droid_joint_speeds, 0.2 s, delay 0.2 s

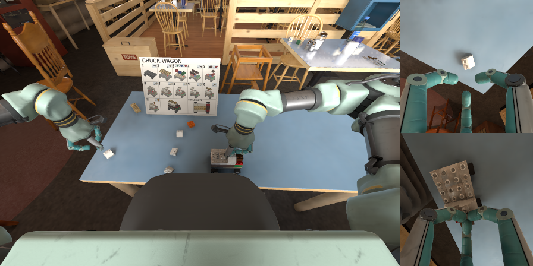R joints 93 37 -100 130 -124 99 -71, 370 -135 815, 0 0 -100, 69 -73 0, 4, tips 0 -9 130, 9 6 131, -9 6 132. L joints 107 75 -118 109 -117 93 -114, 407 443 804, 0 0 -100, -48 -87 0, 35, tips 0 26 133, 21 -12 132, -22 -13 133. Torso joints 254. Base. Head 0 52. Camera 98 2 1283, 62 0 -78, 0 -100 0

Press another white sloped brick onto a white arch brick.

[0.02, 0.01, 0.01, 0.01, 0.02, 0.01, 0.00, 1.00, 0.000, 0.000, 0.000, 0.000, 0.000, 0.000, 0.000, 0.000, 0.000, 0.00, 0.01, 0.00, 0.01, 0.00, 0.00, 0.00, 0.76, 0.000, 0.000, 0.000, 0.000, 0.000, 0.000, 0.000, 0.000, 0.000, 0.000, 0.000, 0.000, 0.00, 0.00, 0.00]
